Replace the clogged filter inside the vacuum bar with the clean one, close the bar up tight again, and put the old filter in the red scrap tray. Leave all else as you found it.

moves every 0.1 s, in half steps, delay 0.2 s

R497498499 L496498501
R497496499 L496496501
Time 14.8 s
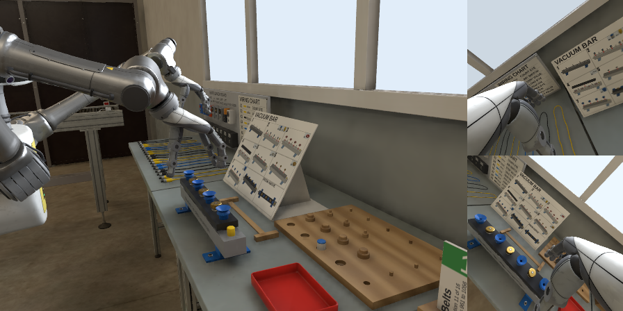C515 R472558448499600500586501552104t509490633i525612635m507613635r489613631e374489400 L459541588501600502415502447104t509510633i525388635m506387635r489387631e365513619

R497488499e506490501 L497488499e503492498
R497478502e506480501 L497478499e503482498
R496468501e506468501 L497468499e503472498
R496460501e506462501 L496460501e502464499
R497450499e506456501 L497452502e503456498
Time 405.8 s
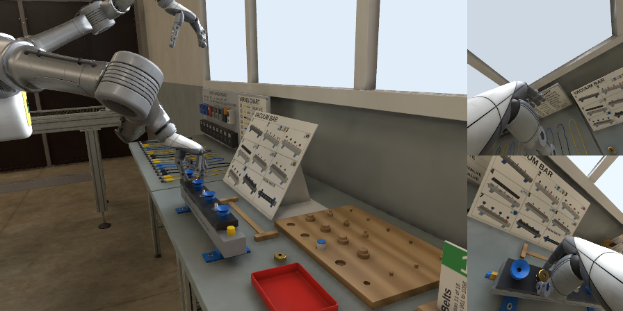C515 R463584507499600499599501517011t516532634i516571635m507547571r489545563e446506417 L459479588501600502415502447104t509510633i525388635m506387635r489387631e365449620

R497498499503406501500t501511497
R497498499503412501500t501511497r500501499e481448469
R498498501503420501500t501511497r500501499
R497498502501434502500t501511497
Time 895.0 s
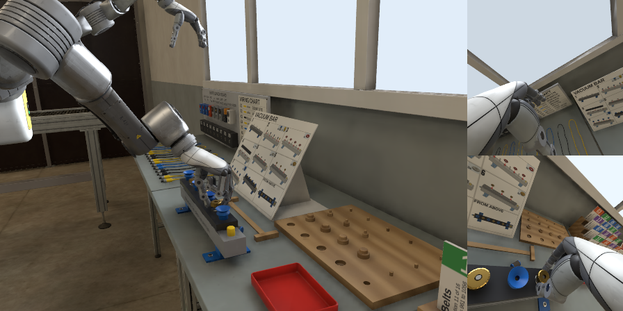C515 R484583455500600501595500468012t515530634i517569635m507548568r489547560e425489391 L459479588501600502415502447104t509510633i525388635m506387635r489387631e365449619

R497496502498524501500t501511497
hold
hold
R497498502498500501500t501509498i501492498
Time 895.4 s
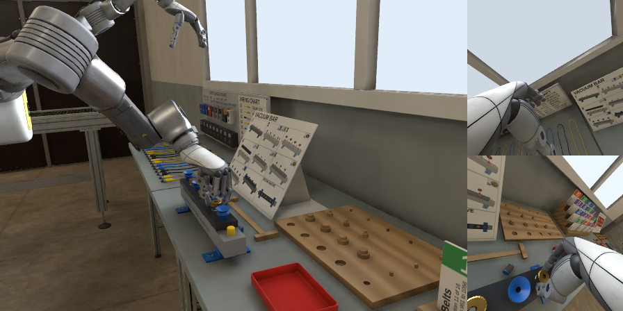C515 R484583455500600501586500449012t515530634i517569635m507548568r489547560e428493393 L459479588501600502415502447104t509510633i525388635m506387635r489387631e365449619

Rt500503499i500497499
Rt500499500i500501500
hold
Rt500499500
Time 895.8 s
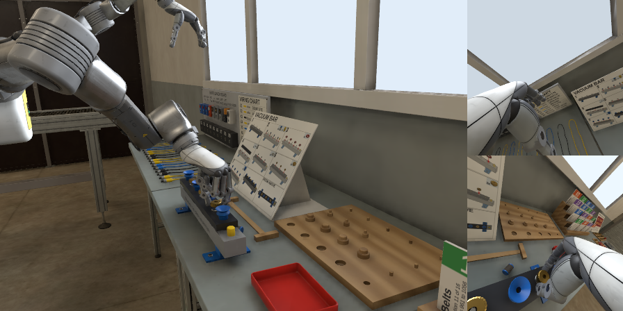C515 R484583455500600500586500449014t515529634i517570635m507548568r489547560e429493393 L459479588501600502415502447104t509510633i525388635m506387635r489387631e365449619

Rt500499500i500501500
Rt499497500i500502500
Ri500504500
Ri500503500m500500501r500499501
Rt500498500i500503500m500499506r500498505
Rr500499506
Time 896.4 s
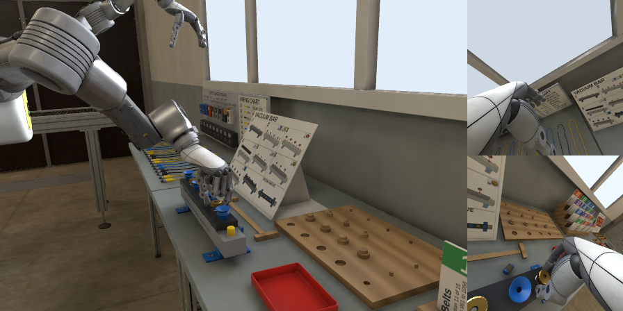C515 R483583455499600500586501449019t515526634i517574635m507549568r489547560e429493393 L459479588501600502415502447104t509510633i525388635m506387635r489387631e365449619

R497496499500488500500m500500507r500499506
R496496501500472500500i499501500m500500506r500499506
R496498501500454500500m500500502
R497498499500438500500m500500502r500499503
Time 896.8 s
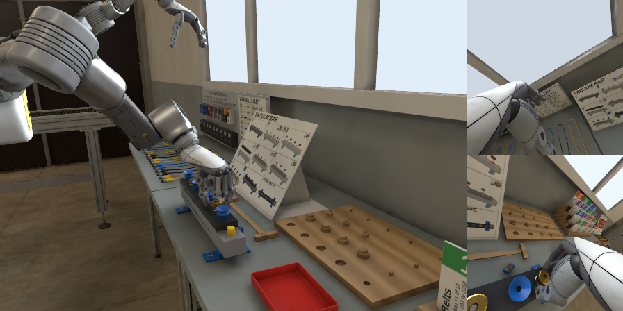C515 R483583455499600500590501457021t514525634i517576635m507548576r489544568e427492392 L459479588501600502415502447104t509510633i525388635m506387635r489387631e365449619

R497498499502424499500m500500502
R497498499502414499500
R497498499502408499500m500500502
R497498499503406501500
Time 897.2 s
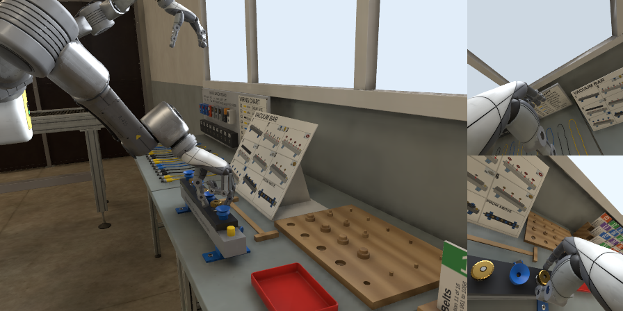C515 R483584455499600499600501506021t514525634i516577635m507547579r489543571e421483388 L459479588501600502415502447104t509510633i525388635m506387635r489387631e365449619

R496498498503416501500
R498496497503430501500
R499496498501440502500
R500496500500452500500
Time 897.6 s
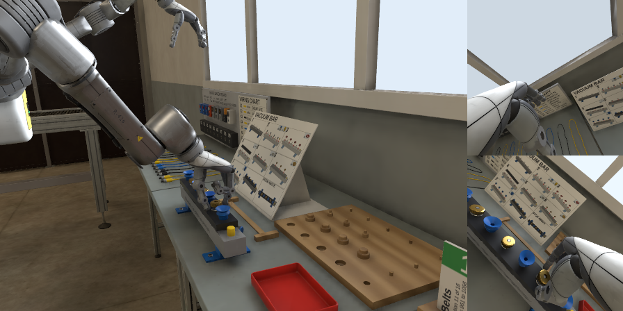C515 R483584455500600499579501561021t514525634i516577635m507547580r489543571e418478387 L459479588501600502415502447104t509510633i525388635m506387635r489387631e365449619

R500496500502464499500
R497498499502472499500
R496498498499476498500e517484517
R494498499497476499500
